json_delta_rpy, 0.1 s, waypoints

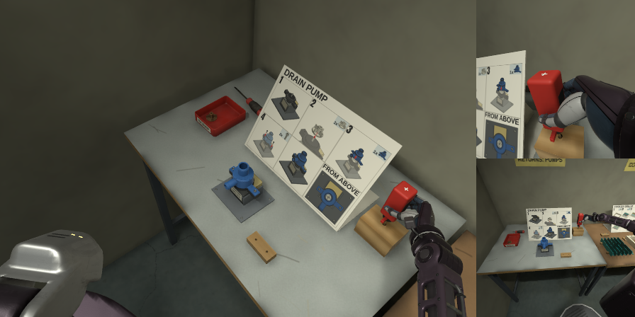R 679 -275 165, 37 71 -60, 92 -37 13, 36, tips 20 16 106, 17 65 105, 3 64 106, -11 66 103, -23 84 88. Base. Camera 85 -197 891, 54 35 -77, 54 -84 0

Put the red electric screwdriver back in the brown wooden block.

{"arm": {"position": {"x": -1.5, "y": -0.8, "z": -5.1}, "grip": 0.27, "thumb": {"thumb_x": -1.4, "thumb_y": 20.5, "thumb_z": -4.1}, "index": {"index_x": -0.1, "index_y": -8.7, "index_z": -0.9}, "middle": {"middle_x": 0.6, "middle_y": -9.2, "middle_z": -2.4}, "ring": {"ring_x": 0.0, "ring_y": -0.2, "ring_z": 0.0}, "little": {"little_x": 0.2, "little_y": -0.2, "little_z": 0.1}}, "base": {"forward": 0.0, "left": -0.6, "turn_left": 0.0}}
